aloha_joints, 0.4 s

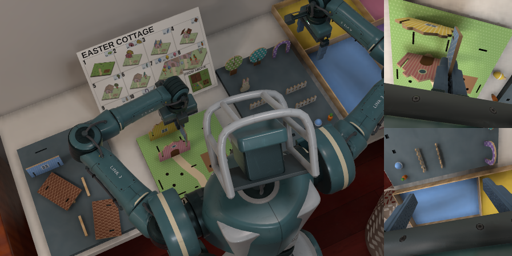R joints 109 70 -96 91 -83 101 -68, 450 -420 246, 0 0 -100, 100 0 0, 110. L joints 96 23 -101 102 -87 81 79, 421 48 123, 0 0 -100, 0 -100 0, 3. Torso joints 380. Base. Camera -360 291 1614, 45 -16 -88, -41 -91 -4
[1.669, 0.405, -1.761, 1.786, -1.514, 1.406, 1.370, 0.03, 1.898, 1.214, -1.678, 1.593, -1.449, 1.769, -1.187, 1.00, 0.380, 0.000, 0.000, 0.000]

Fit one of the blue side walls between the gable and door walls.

[1.651, 0.408, -1.774, 1.785, -1.535, 1.390, 1.369, 0.00, 1.898, 1.214, -1.678, 1.593, -1.449, 1.769, -1.186, 1.00, 0.379, 0.000, 0.000, 0.000]
